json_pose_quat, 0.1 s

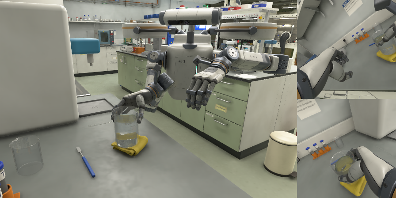R 580 -163 114, 83 4 -56, 4 -100 0, 75, tips 15 4 125, 21 95 126, 3 94 125, -13 92 121, -28 91 108. L 568 63 184, 36 -18 -91, -81 42 -40, 36, tips 15 -21 124, 21 -72 125, 4 -73 125, -12 -73 122, -28 -75 110. Camera 1181 73 402, -92 -24 -32, -26 97 1
{"right": {"position": [0.580, -0.163, 0.114], "rotation": [0.011, -0.884, -0.017, -0.468], "gripper": 0.075, "thumb": [0.015, 0.004, 0.125], "index": [0.021, 0.095, 0.126], "middle": [0.003, 0.094, 0.125], "ring": [-0.013, 0.092, 0.121], "little": [-0.028, 0.091, 0.108]}, "left": {"position": [0.568, 0.063, 0.184], "rotation": [0.111, -0.508, 0.836, -0.174], "gripper": 0.036, "thumb": [0.015, -0.021, 0.124], "index": [0.021, -0.072, 0.125], "middle": [0.004, -0.073, 0.125], "ring": [-0.012, -0.073, 0.122], "little": [-0.028, -0.075, 0.110]}}

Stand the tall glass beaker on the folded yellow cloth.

{"right": {"position": [0.580, -0.164, 0.110], "gripper": 0.060, "thumb": [0.017, 0.037, 0.121], "index": [0.021, 0.076, 0.126], "middle": [0.004, 0.083, 0.125], "ring": [-0.013, 0.085, 0.121]}, "left": {"position": [0.568, 0.063, 0.185], "middle": [0.004, -0.072, 0.125], "little": [-0.028, -0.074, 0.110]}}
